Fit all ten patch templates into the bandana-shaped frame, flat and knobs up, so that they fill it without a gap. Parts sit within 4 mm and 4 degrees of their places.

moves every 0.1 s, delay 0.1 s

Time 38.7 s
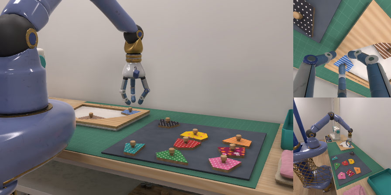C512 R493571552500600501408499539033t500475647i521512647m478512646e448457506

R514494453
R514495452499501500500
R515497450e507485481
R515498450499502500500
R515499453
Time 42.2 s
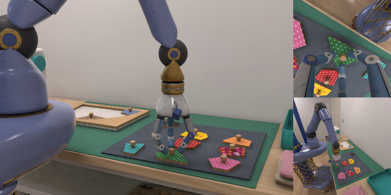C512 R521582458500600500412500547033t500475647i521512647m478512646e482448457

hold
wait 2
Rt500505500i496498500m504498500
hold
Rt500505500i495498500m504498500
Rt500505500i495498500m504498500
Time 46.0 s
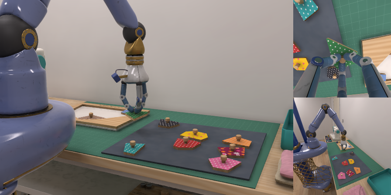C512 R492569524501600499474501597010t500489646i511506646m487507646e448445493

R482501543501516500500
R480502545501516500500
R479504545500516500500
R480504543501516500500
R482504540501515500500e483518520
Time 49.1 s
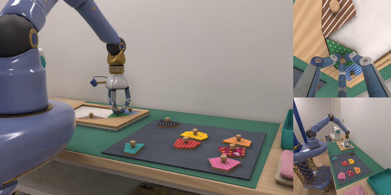C512 R475582562500600501526499597010t500488646i511506646m487507646e436465514

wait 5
R501500499i485494491
hold
hold
Rt500508496i487494493m511494494
Rt500502499i496498498m504498498
Rt500499500i501500500m499500500
Rt500498500i501501500m499501500
R500501500t500498500i501501500m498501500
Rt500498500i501501500m498501500
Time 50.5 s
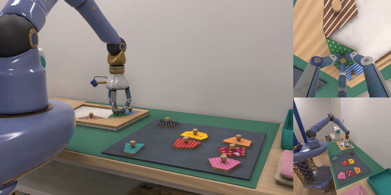C512 R476582561500600501526499597015t500486646i514508647m486509646e437465514

Rt500494500i505503500m495503500
Rt500490500i508505499m492504500
Ri507504500m494503501
hold
Rt500497500
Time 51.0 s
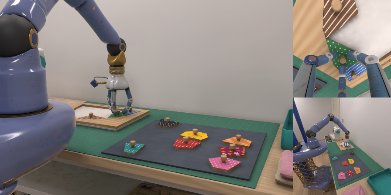C512 R476582561500600501526499597033t500476646i521512647m479513647e437465514

Rt500499501
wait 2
R500499500
R500497499
R501495499
R500491499
R500487499
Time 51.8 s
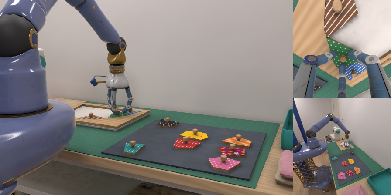C512 R476580561500600501526499597033t500475647i521512647m478513647e436464514

R499484499
R499484500
R500486501
R500489500
hold
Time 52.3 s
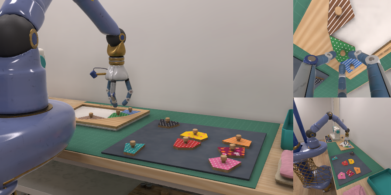C512 R475572561500600501526499597033t500475647i521512647m478513647e435460511

R500498500
hold
hold
R504499495
R509498489500501500500e500497497
R515495482
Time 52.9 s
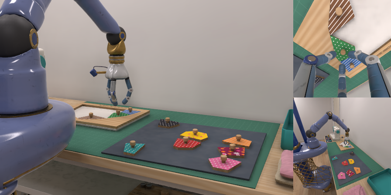C512 R477572560500600501526499597034t500475647i521512647m478513647e435459510

R519494476499501500500
R526493468499502500500
R529493462
R528494461500502500500
R526497461500502499500
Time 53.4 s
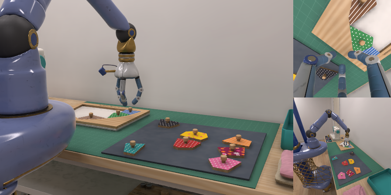C512 R489569544500600501528499596034t500475647i521512647m478513647e442452503

R527498461499502500500
R529498461499502500500
R530499461499502500500
R529501461500502500500
R529502461500502500500e518499490
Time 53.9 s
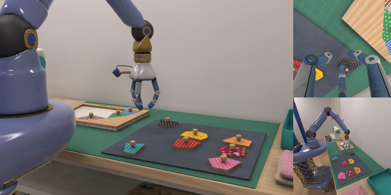C512 R504568522500600501532499595034t500475647i521512647m478513647e453448495

R529503461499502500500
R528504460499502500500
R529504459499503499500
R530503460
R530504461500502500500
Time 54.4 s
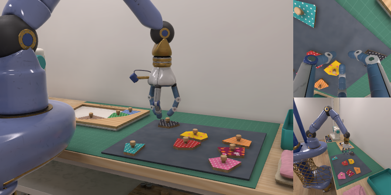C512 R519570501500600500536500593034t500475647i521512647m478513647e464449488

R527503465500502500500
R522502471
R516502478500501499500
R512502483
R508501488499501500500
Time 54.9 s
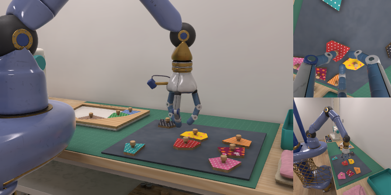C512 R532572484500600501538499592034t500475647i521512647m478513647e474451482

R505500492499501500500
R502500495
hold
R500500500
hold
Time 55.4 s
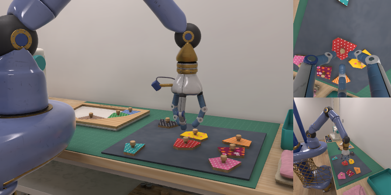C512 R533572481500600500539500592034t500475647i521512647m478513647e475452482

hold
R500502500
R501505500
R501509501
R500512501
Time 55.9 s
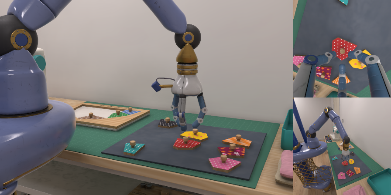C512 R533573481500600500539500592034t500475647i521512647m478513647e476453482

R500515501
R500516501
R500514500
R500511500e505507504
R500508500
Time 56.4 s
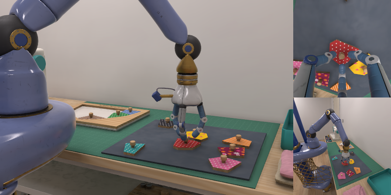C512 R533581482500600500539500592034t500475647i521512647m478513647e479458483

R500505500
R500503499
hold
hold
hold
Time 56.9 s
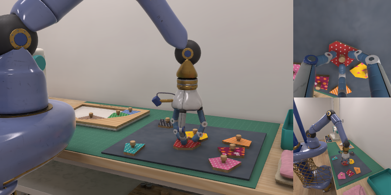C512 R533583482500600500539500592034t500475647i521512647m478513647e480459484

Rt500506500i496498500m505497500
hold
Rt500506500i496497500m505497500
Rt500506500i496497500m505497500
Rt500506500i496497500m505497500
Rt500506500i495498500m505497500
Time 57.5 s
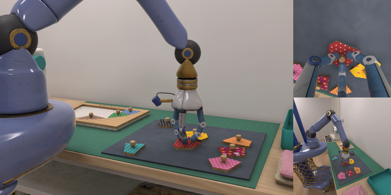C512 R533583482500600500539500592018t500485647i516509647m485509647e480458484

Rt500506500i495498500m506497500
Rt500506500i495497500m506496500
Rt500504498i495497498m505497497
Rt500510494i488493492m513492491
Rt500515490i480489486m520489485
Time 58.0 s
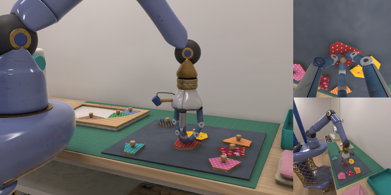C512 R533583482500600500539500592011t500488647i513508647m488507647e480458484

Rt500516490i479488486m521488485
Ri480488487m520489486
R499496500m520489487
R499490500t500515492
R496484502500498500500
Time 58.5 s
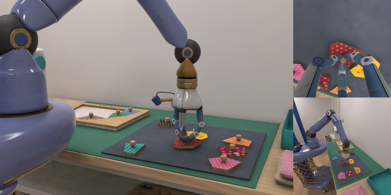C512 R533581482500600500539500592010t500489646i513507646m489506646e479457483

R493479506500494500500
R488480509500489500500
R484485512500485500500
R481490515500482500500
R480493517500482501500
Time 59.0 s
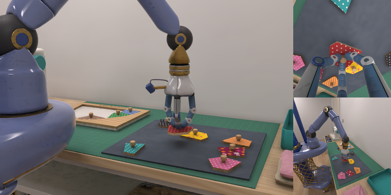C512 R526573487501600500518500598010t500489646i513507646m489506646e471449482

R478495518500482501500
R478496518500482500500
R478496520500482500500
R478497521499482501500
R478497522500482501500e485496506
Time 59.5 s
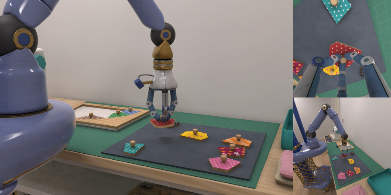C512 R514571498501600500484500599010t500489646i513507646m489506646e464445483

R476497521500482500500
R475497521500482500500
R476497522500482500500
R475499521500482501500
R474499520500483501500
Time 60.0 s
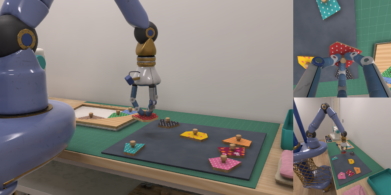C512 R501569509500600500452500588010t500489646i513507646m489506646e457443485

R473499521500482500500
R475500522500482500500
R475500522500482501500
R475500522500482501500
R475500522501482500500
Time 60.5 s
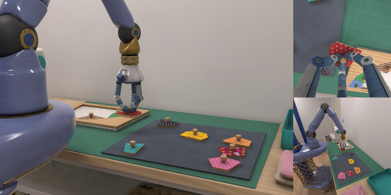C512 R488569521500600500426500567010t500489646i513507646m489506646e451442488

R476500521501482500500i479489486m520490487
R478499521500482500500
R479499521500483500500
R477499522500483500500
R476499522500482500500
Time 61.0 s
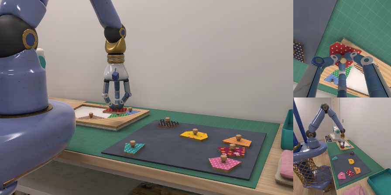C512 R475569533500600500408500539010t500489646i513507646m489506646e446443491

R475500522500482500500e489503509
R475501521501482500500
R475502521501482500500
R476502521500482500500
R476502522500482500500
